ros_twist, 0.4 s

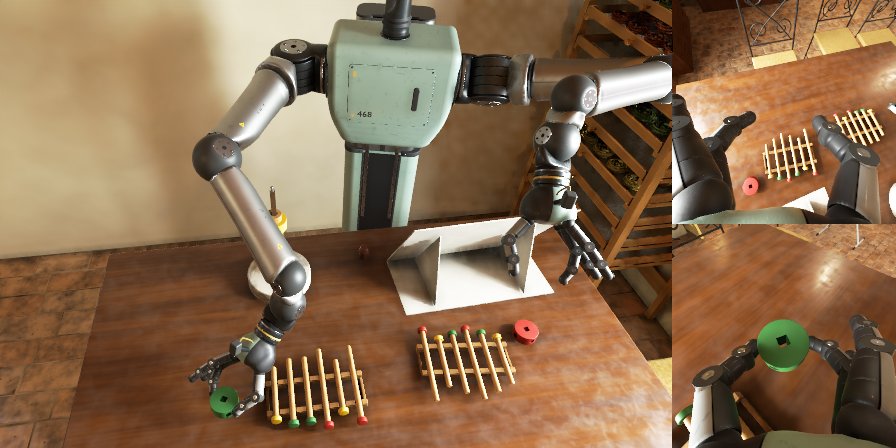R 724 -284 73, 67 -46 -58, -53 -85 6, 50, tips 0 -35 144, 23 79 145, 0 33 146, -23 81 144. L 593 280 402, 74 -7 -67, -9 -100 0, 66, tips 0 43 145, 23 -103 129, 0 -41 147, -23 -102 129. Base. Camera 1199 -26 1036, -73 -6 -68, -11 99 2

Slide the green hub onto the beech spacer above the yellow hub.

right_twist: {linear: {x: -0.004, y: 0.032, z: 0.077}, angular: {x: 0.00, y: 0.03, z: 0.15}}
right_gripper: {position: 0.036}
right_thumb: {thumb_x: 0.000, thumb_y: 0.000, thumb_z: 0.000}
right_index: {index_x: 0.000, index_y: 0.000, index_z: 0.000}
right_middle: {middle_x: 0.000, middle_y: 0.000, middle_z: 0.000}
right_ring: {ring_x: 0.000, ring_y: 0.000, ring_z: 0.000}
left_twist: {linear: {x: 0.000, y: 0.000, z: 0.000}, angular: {x: 0.00, y: 0.00, z: 0.00}}
left_gripper: {position: 0.066}
left_thumb: {thumb_x: 0.000, thumb_y: 0.000, thumb_z: 0.000}
left_index: {index_x: 0.000, index_y: 0.000, index_z: 0.000}
left_middle: {middle_x: 0.000, middle_y: 0.000, middle_z: 0.000}
left_ring: {ring_x: 0.000, ring_y: 0.000, ring_z: 0.000}
cmd_vel: {linear: {x: 0.000, y: 0.000}, angular: {z: 0.000}}
